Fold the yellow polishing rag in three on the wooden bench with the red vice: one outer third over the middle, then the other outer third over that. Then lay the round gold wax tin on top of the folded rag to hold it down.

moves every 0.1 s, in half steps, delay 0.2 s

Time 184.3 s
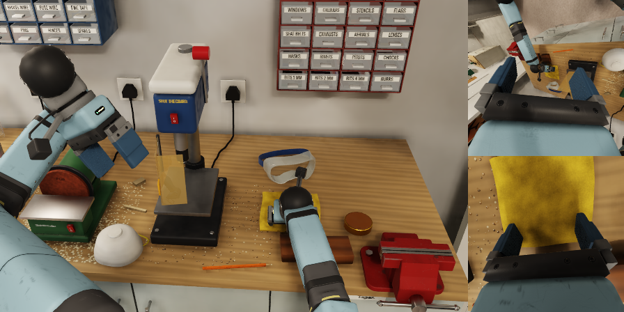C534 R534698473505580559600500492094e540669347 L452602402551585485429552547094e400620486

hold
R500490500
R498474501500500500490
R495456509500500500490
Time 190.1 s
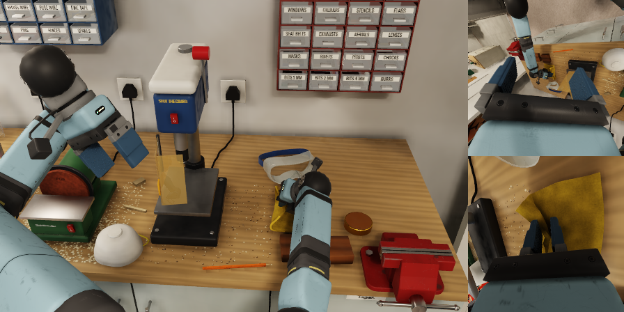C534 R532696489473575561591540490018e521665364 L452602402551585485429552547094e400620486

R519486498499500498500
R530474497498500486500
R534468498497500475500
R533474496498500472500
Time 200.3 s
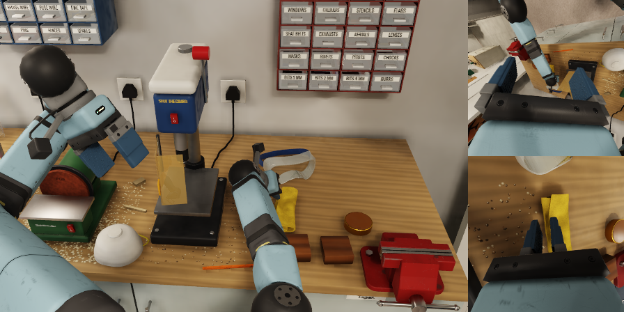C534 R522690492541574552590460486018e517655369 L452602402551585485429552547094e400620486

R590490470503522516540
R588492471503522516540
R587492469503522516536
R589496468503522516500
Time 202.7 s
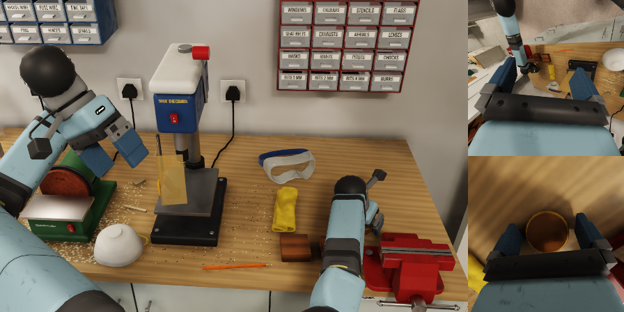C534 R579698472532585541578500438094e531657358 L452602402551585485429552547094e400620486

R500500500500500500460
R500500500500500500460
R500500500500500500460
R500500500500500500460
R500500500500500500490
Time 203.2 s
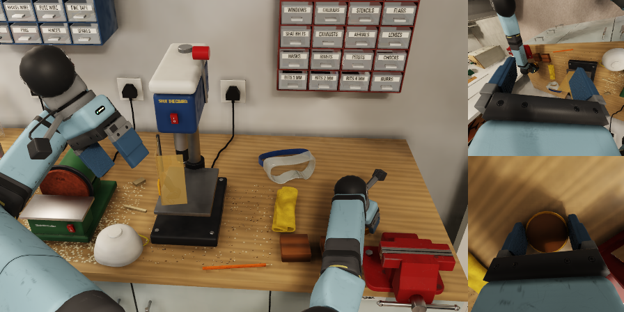C534 R579698472532585541578500438071e531657358 L452602402551585485429552547094e400620486

R500500500500500500490
R500500500500500500490
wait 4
R498462501
R493426503500498500500
R469426510500488500500
R442454518500480500500
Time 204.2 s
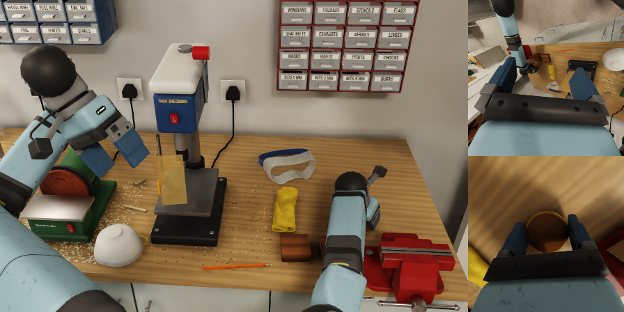C534 R578690472532585541579500438071e532654358 L452602402551585485428552547094e400620486

R424480526500474500500
R417496529500470500500
R410502530500468500500
R410500528500468500500
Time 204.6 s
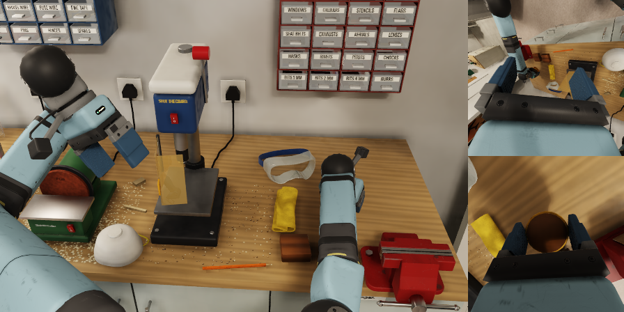C534 R565684476525585545588500452071e533652358 L452602402551585485429552547094e400620486

R410500528500468500500
R412504529500468500500e473516517
R412512529501468502500
R420518526501472502500
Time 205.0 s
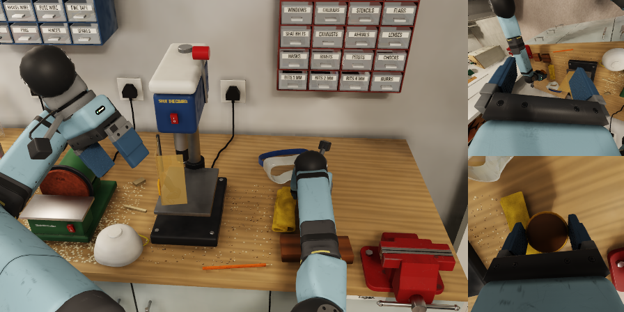C534 R546685483514585550597499475071e530654360 L452602402551585485429552547094e400620486

R452512515500484500500
R485504505500494500500
hold
hold
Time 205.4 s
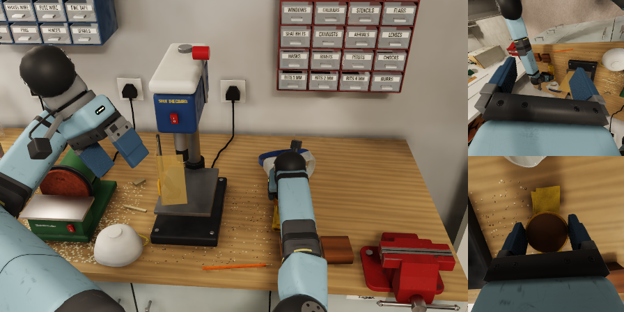C534 R532688488505585552600499491071e524657364 L452602402551585485429552547094e400620486

R501516497
R501532497
R501532497
R502520499
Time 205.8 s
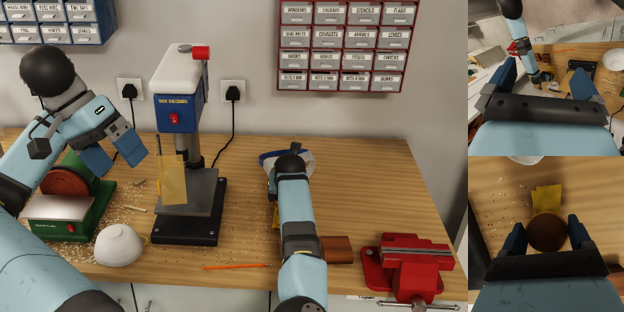C534 R532690487505585552600500491071e524658364 L452602402551585485429552547094e400620486

R500512500
R500506500
hold
R500502500
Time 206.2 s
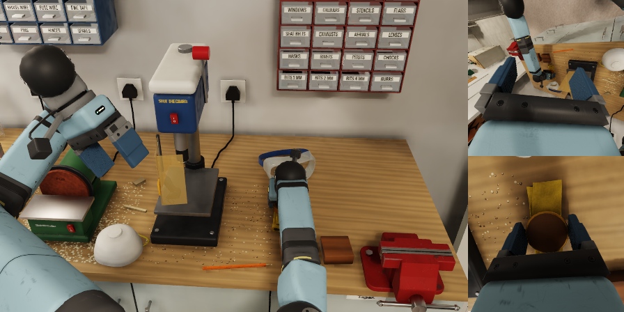C534 R532694487505585552600500491071e523661363 L452602402551585485429552547094e400620486

hold
hold
R500502500500500500523
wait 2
R500500500
hold
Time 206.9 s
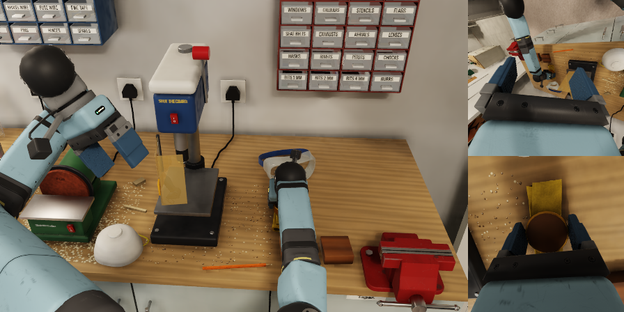C534 R532695487505585552600500491077e524661363 L452602402551585485429552547094e400620486

hold
R500496500
R500482500
R500466500
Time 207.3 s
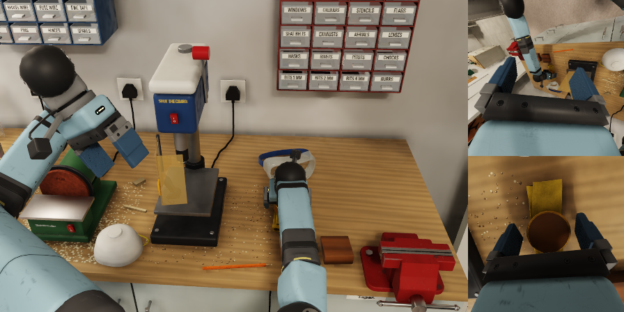C534 R532694487505585552600500491094e524661363 L452602402551585485429552547094e400620486

R500448500
R500436500
R500430500
R500434500
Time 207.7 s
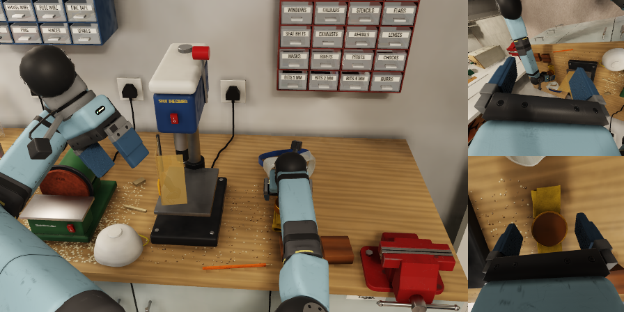C534 R532686487505585552600500491094e524658364 L452602402551585485429552547094e400620486

R500460500
R500486500
hold
hold
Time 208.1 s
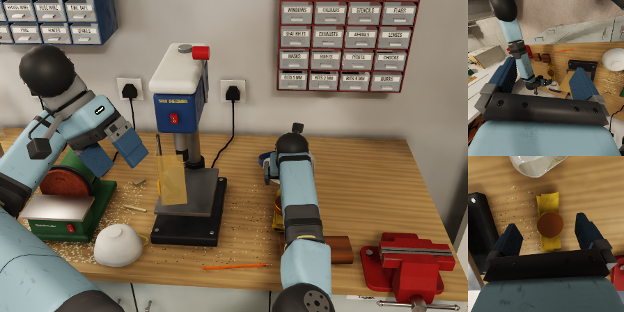C534 R532675487505585552600500491094e525651364 L452602402551585485429552547094e400620486

hold
hold
hold
hold
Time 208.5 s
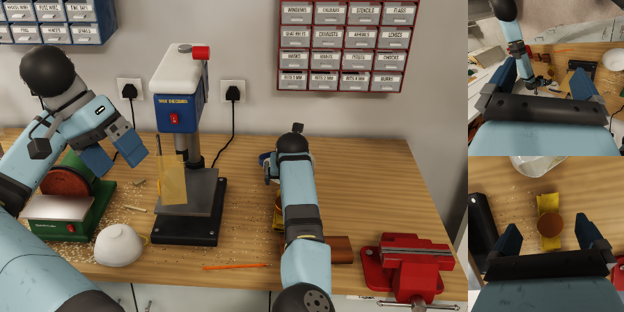C534 R532675487505585552600500491094e525651364 L452602402551585485429552547094e400620486

hold
hold
hold
hold
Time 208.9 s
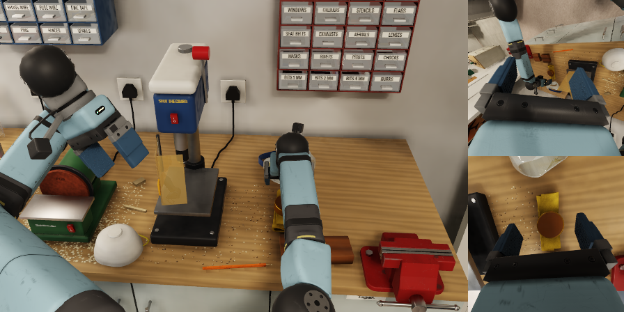C534 R532675487505585552600500491094e525651364 L452602402551585485429552547094e400620486

done
